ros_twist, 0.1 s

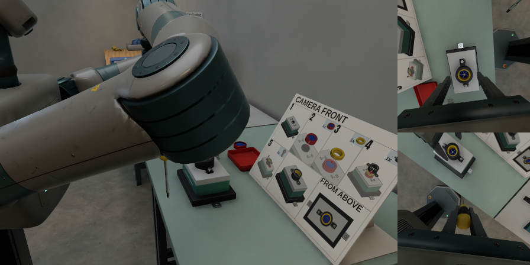R 397 -44 238, 0 0 -100, 68 -74 0, 29. L 498 156 132, 0 0 -100, -97 -26 0, 82. Base. Camera 449 -659 511, 3 93 -37, 100 -4 -1

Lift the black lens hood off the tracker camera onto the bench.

right_twist: {linear: {x: 0.000, y: 0.000, z: 0.000}, angular: {x: 0.00, y: 0.00, z: 0.00}}
right_gripper: {position: 0.020}
left_twist: {linear: {x: 0.000, y: 0.000, z: -0.050}, angular: {x: 0.00, y: 0.00, z: 0.00}}
left_gripper: {position: 0.082}
cmd_vel: {linear: {x: 0.000, y: 0.000}, angular: {z: 0.00}}
